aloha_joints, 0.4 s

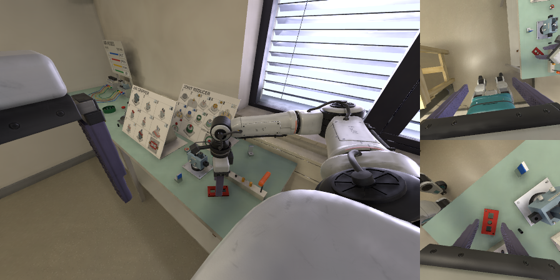R joints 56 82 -68 116 -100 80 -9, 364 -398 42, 1 0 -100, 68 -74 0, 64. L joints 124 9 -80 96 -54 100 -87, 304 -25 363, 0 0 -100, 0 -100 0, 128. Torso joints 406. Base. Head -50 35. Camera 127 -68 542, 53 -63 -57, -77 -64 0
[2.168, 0.154, -1.391, 1.667, -0.947, 1.748, -1.514, 1.00, 0.970, 1.434, -1.193, 2.019, -1.738, 1.401, -0.160, 0.50, 0.406, 0.000, 0.000, 0.000, -0.872, 0.611]

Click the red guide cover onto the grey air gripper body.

[2.168, 0.153, -1.391, 1.666, -0.947, 1.748, -1.515, 1.00, 0.953, 1.432, -1.202, 2.014, -1.753, 1.377, -0.160, 0.50, 0.406, 0.000, 0.000, 0.000, -0.871, 0.612]
